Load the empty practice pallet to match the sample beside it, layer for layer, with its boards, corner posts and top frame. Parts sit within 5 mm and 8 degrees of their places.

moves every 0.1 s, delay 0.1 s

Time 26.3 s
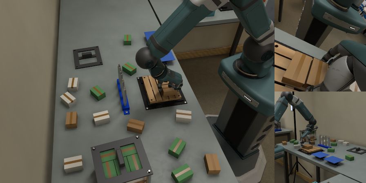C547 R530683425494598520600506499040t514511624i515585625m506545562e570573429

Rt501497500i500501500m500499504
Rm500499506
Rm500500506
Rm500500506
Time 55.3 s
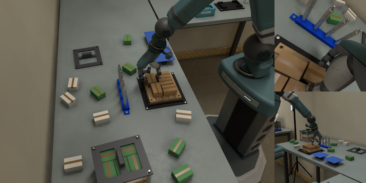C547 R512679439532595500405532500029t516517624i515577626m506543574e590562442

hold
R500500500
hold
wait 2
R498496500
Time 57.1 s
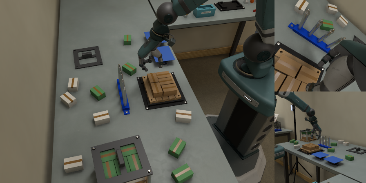C547 R513665439532595500405532500029t516517624i515577626m506543574e599560442

B474500517
R502499501500500500500 B464499523
B456499529
R501499500 B448498533
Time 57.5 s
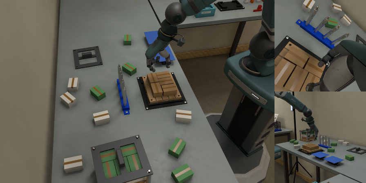C547 R523665438532595502405532495029t516517624i515577626m506543574e609560445

B442498537
B437498538
R500500500 B434498540
B434497542
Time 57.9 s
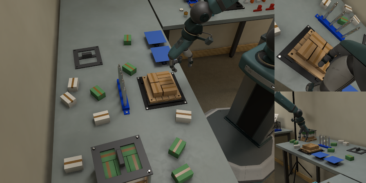C547 R547665439531595505406532485029t516517624i515577626m506543574e631560455

B435497542
B438498538
B443498535
B449498533
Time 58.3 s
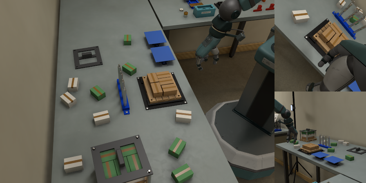C547 R574665442530595509409532473029t516517624i515577626m506543574e655560469

B456499527
B465499520
B475499516
R499501499 B486500509
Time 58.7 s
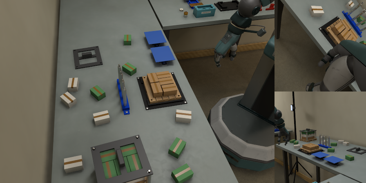C547 R592665447529595512412532465029t516517624i515577626m506543574e671560481

B497500505
B510500514
B523500531
B534501548
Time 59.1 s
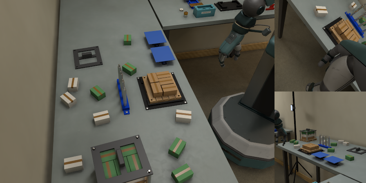C547 R594665446529595512413532463029t516517624i515577626m506543574e672560481

B542502560
R500500499 B547503566
B547503565
B543502558
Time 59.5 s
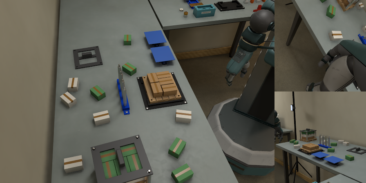C547 R594665415527595517420532449029t516517624i515577626m506543574e665560464

B535502547
B524501534
B512500515
R500499502
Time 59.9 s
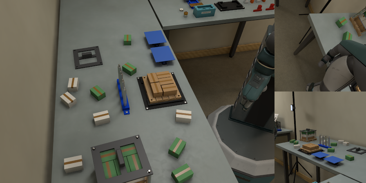C547 R599665387524595521429532438029t516517624i515577626m506543574e662560447

hold
hold
hold
hold
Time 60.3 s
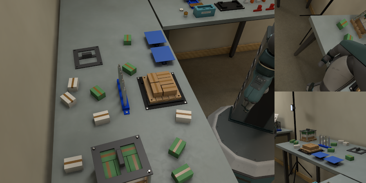C547 R599665387524595521429532437029t516517624i515577626m506543574e662560446

R494502513502493503500t499504500i500495500
R487504527504485506500t499512500i500487500
R481506539506479509500t500512500
R477508547509475511500t501504499i501495499
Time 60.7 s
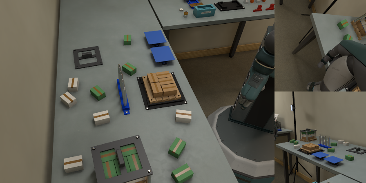C547 R596666393517595526434531431022t515521624i515572626m506543574e662559447

R475509552511473512500t500502500i500497500
R475509554512472512500t500501499i500496499
R475510555514473512500t500506499i501491498m500500498
R474511556515474512500t500501500i500498500m500500501
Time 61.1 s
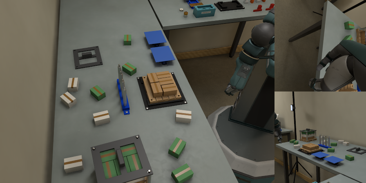C547 R585669414487590541460533415012t515527624i515564625m506544574e663559451

R474511558516474511500t500503500i500497500m500500499
R475511559518475510500t500499501i500503501m500500501
R475512559519475509500i500504501
R474512558520476509500
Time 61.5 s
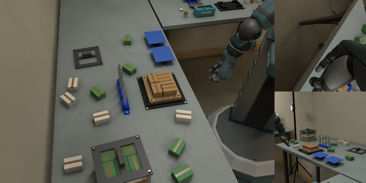C547 R574674438456575550488550414006t515530624i516560625m506543573e660559453

R474511559520477508500i499502500
R474510559522477507500
R474509559523477506500
R475509559523478504500
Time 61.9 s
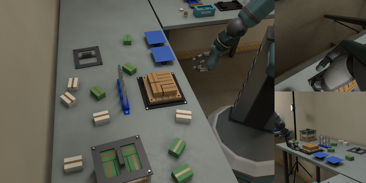C547 R561678461430553548509573432009t515529624i515564625m506544574e651561456

R475510559524478503500
R477511557523479502500
R482514546518484501500
R488515532513490501500
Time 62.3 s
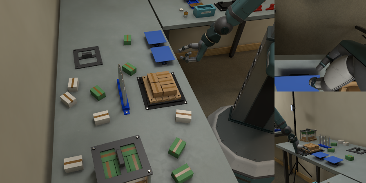C547 R550682484414535536523591467010t515529624i515564625m506544574e639566463

R495510518507495501500
hold
hold
R500500502
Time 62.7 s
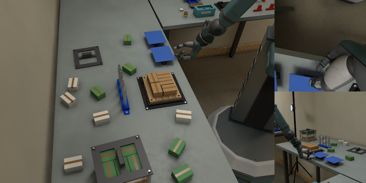C547 R547686492410530531525595481010t515529624i515564625m506544574e634569467

R498500501
R493501499500499500500
R488502498
R486502498500499500500
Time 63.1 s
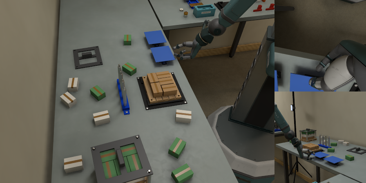C547 R545686492410530531525595481010t515529624i515564625m506544574e633569467

R487500497500499500500t500505500i501496500
R491499498500499500500t500505499i500496499
R495500498t500505500i501496500
R497499499t500504500i500496500
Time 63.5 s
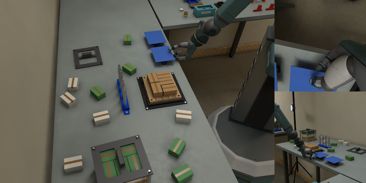C547 R540686492410530530525595481005t515532624i516561625m506544574e630571467

hold
R500498500t500504500i501496500
R500497500t500504500i501496500
R500494500t500504500i501496500
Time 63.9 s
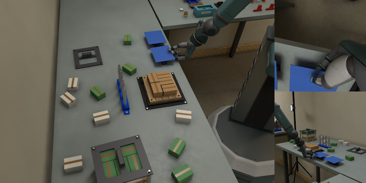C547 R539686491409530530525595481000t515537624i516557625m506544574e630571467

R500491500t500504500i500495500
R500485500t500501500i500498500
R501479500t500504498i500495498m500500499
R501477500t500508497i501492496m500500497
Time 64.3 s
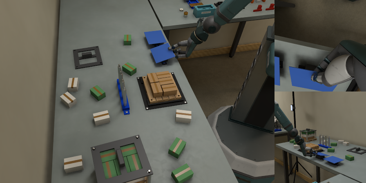C547 R539681491409530530525595481000t515539625i516554626m506544574e633569466

R500478500t501510496i501496497
R499487500t501513497i501492498m500500497
R500496500m500500497
Rt501509498i502489497m500500497
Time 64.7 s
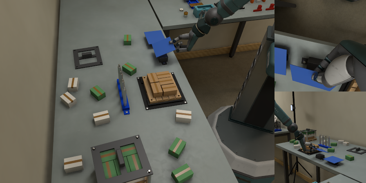C547 R540673491409530530526595481000t515541624i516554625m506544571e639566465

R500500500
Rm500500497
hold
Rm500500497
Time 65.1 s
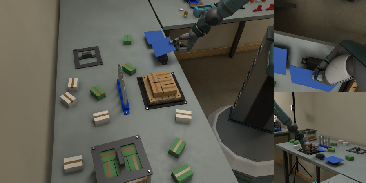C547 R540673491409530530525595481000t515541625i517553626m506544567e639566465

R500500499
Rm500501497
hold
hold
R500492500
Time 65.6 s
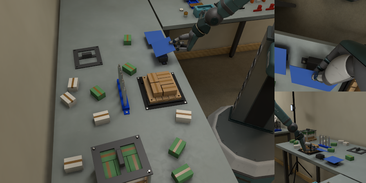C547 R539673491409530530525595481000t515541625i517553626m507545563e639566465

R500485500
R501489500
hold
hold
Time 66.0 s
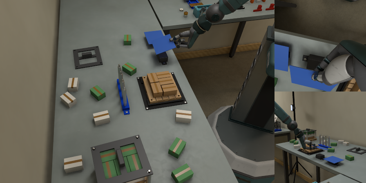C547 R540669491409530530525595481000t515541625i517553626m507545563e641565464

B501500500
B508500500
B520500501
B533500502
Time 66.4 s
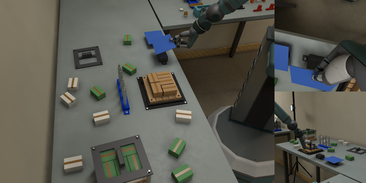C547 R539669491410530530525595481000t515541625i517553626m507545563e641565463

B545500503
Rt502509497 B554500503
B559501503
B560501502
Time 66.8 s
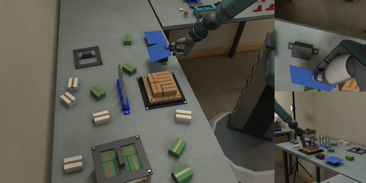C547 R532669473410530530525595481000t515541625i517553626m507545563e634565446

B557500499
B551500498
B542500500
B531500501
